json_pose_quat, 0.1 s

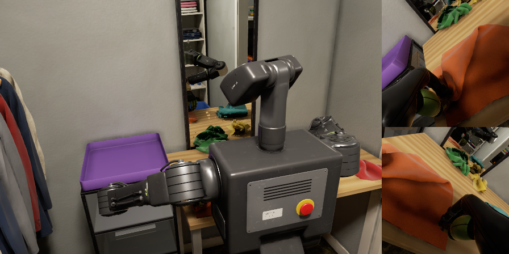R 346 -104 828, 11 -1 -99, 99 -5 11, 0, tips 14 47 123, 21 50 125, 4 51 125, -13 51 121, -28 53 110. L 361 108 832, 11 0 -99, -99 5 -11, 0, tips 12 -45 122, 21 -57 127, 4 -57 126, -12 -48 121, -27 -50 110. Base. Camera -564 313 1580, 90 -18 -40, -22 -97 -6
{"right": {"position": [0.346, -0.104, 0.828], "rotation": [0.040, 0.725, 0.686, 0.038], "gripper": 0.000, "thumb": [0.014, 0.047, 0.123], "index": [0.021, 0.050, 0.125], "middle": [0.004, 0.051, 0.125], "ring": [-0.013, 0.051, 0.121], "little": [-0.028, 0.053, 0.110]}, "left": {"position": [0.361, 0.108, 0.832], "rotation": [0.038, -0.687, 0.724, -0.040], "gripper": 0.000, "thumb": [0.012, -0.045, 0.122], "index": [0.021, -0.057, 0.127], "middle": [0.004, -0.057, 0.126], "ring": [-0.012, -0.048, 0.121], "little": [-0.027, -0.050, 0.110]}, "base": [0.000, 0.000, 0.000]}

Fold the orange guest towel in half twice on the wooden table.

{"right": {"position": [0.348, -0.103, 0.838], "thumb": [0.016, 0.057, 0.119], "index": [0.020, 0.043, 0.122], "middle": [0.004, 0.047, 0.123]}, "left": {"position": [0.360, 0.108, 0.830], "rotation": [0.037, -0.687, 0.725, -0.038], "thumb": [0.019, -0.072, 0.107], "index": [0.020, -0.033, 0.116], "middle": [0.005, -0.044, 0.120], "little": [-0.028, -0.050, 0.110]}}
